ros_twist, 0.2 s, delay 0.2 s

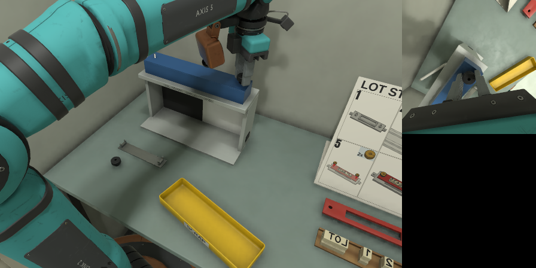R 487 -160 252, 1 0 -100, -75 -66 0, 27. Camera -112 -262 627, 68 24 -69, 34 -94 2

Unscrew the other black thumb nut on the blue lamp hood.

twist: {linear: {x: 0.000, y: 0.000, z: 0.000}, angular: {x: 0.00, y: 0.00, z: 0.00}}
gripper: {position: 0.044}
